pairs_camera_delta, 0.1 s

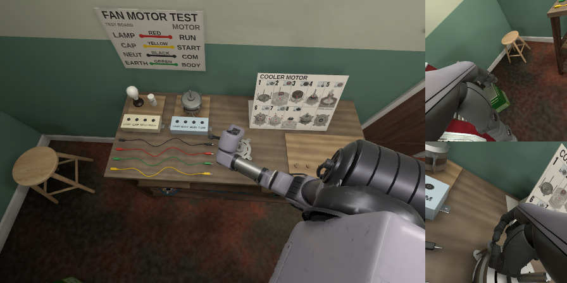R 89 -12 972, -1 43 90, 39 -83 40, 0, tips 15 35 108, 21 54 109, 5 45 63, -12 42 56, -28 40 51. L -314 637 536, 0 43 90, 91 38 -18, 96, tips 15 12 123, 26 -105 124, 5 -106 125, -16 -106 122, -40 -102 103. Base. Head -57 65. Camera 953, 0 -42 -91

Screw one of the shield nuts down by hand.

R: position x=-2 y=+1 z=+0 rotation rx=+0.0 ry=+12.9 rz=+26.5 thumb thumb_x=+2 thumb_y=+8 thumb_z=-3 index index_x=-1 index_y=-7 index_z=-5 middle middle_x=+0 middle_y=+0 middle_z=+0 ring ring_x=+0 ring_y=+0 ring_z=+0 little little_x=+0 little_y=+0 little_z=+1 | L: position x=+0 y=+0 z=+0 rotation rx=+0.1 ry=+0.1 rz=+0.0 thumb thumb_x=+0 thumb_y=+0 thumb_z=+0 index index_x=+0 index_y=+0 index_z=+0 middle middle_x=+0 middle_y=+0 middle_z=+0 | base forward=+0 left=+0 turn_left=+0.0
